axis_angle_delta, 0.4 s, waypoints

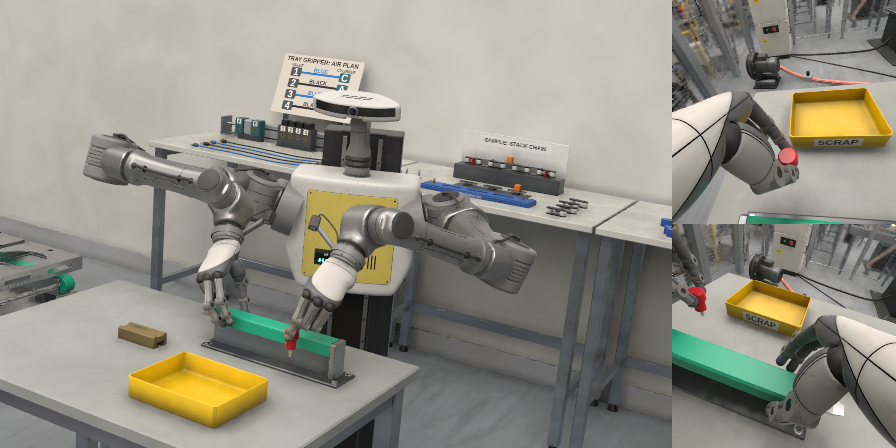R 598 -173 71, 14 37 -92, 91 -41 -3, 48, tips 13 18 134, 26 82 136, 7 82 135, -11 45 63. L 740 -39 104, -2 -42 -91, -100 5 0, 10, tips 16 -33 134, 18 -69 136, 7 -49 67, -11 -47 60. Camera 2312 161 693, -97 -9 -24, -11 99 8

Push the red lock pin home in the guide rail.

right position: -0.2 -0.5 0.6; gripper: 5.5; thumb: 0.0 -0.3 0.0; index: 0.0 0.3 0.0; middle: 0.0 0.4 0.0; ring: 0.0 -0.1 0.7
left position: -0.3 -0.4 0.3; rotation: 0.03 0.07 -1.00 0.5; gripper: 0.0; thumb: 0.3 -2.1 -0.6; index: 0.3 2.1 -0.7; middle: 0.0 0.0 0.0; ring: 0.0 0.0 0.0
